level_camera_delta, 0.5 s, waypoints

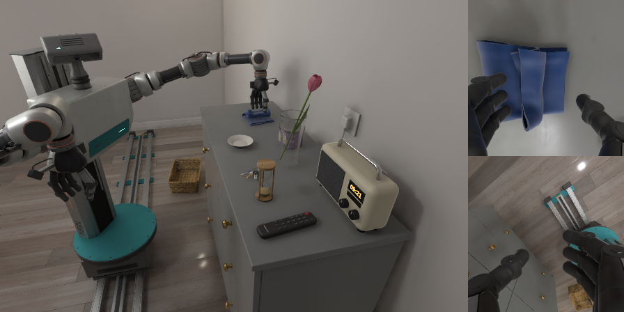R -426 470 595, 0 100 0, -96 0 29, 42, tips 0 -31 145, 23 29 147, 0 29 147, -23 29 146. L 134 487 1293, 5 99 -16, 29 -17 -94, 87, tips 0 48 145, 23 -56 144, 0 -56 145, -23 -53 145. Base. Camera 1375, 0 51 86, 100 0 0

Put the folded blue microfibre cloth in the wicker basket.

R500500500500500500501t500500500i500500500m500500500r500501500 L508479512519500505492t500501500i500508502m500509502r500506501 B500500500
